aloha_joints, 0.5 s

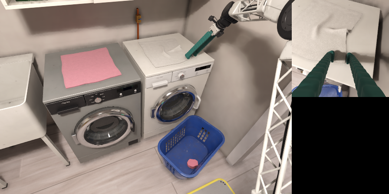R joints 25 29 82 24 47 -49, 1062 -325 882, 49 11 -87, 21 -98 0, 54. Torso joints 160. Camera 151 467 1518, 65 -29 -70, -39 -92 3
[0.430, 0.510, 1.423, 0.419, 0.823, -0.864, 0.28, 0.160]

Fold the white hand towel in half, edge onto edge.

[0.415, 0.495, 1.455, 0.416, 0.797, -0.854, 0.14, 0.160]
